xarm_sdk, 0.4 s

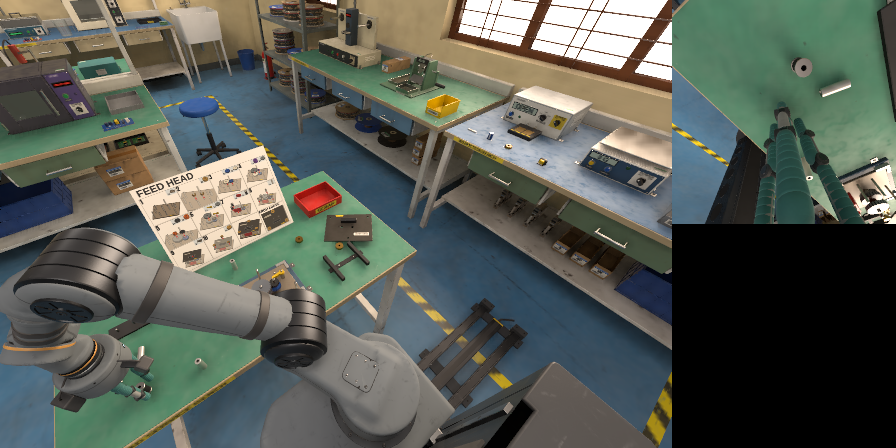R 408 400 31, 0 0 -100, 99 17 0, 32. Base. Camera 5 122 762, 56 -40 -72, -58 -81 0
arm.set_servo_cartesian([407.8, 400.2, 31.0, 180.0, 0.0, 99.9])
arm.set_gripper_position(210)
base.move(0.0, 0.0, 0.0)

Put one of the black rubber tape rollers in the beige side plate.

arm.set_servo_cartesian([407.8, 400.3, 31.0, 180.0, 0.0, 99.9])
arm.set_gripper_position(69)
base.move(0.0, -0.1, 0.0)
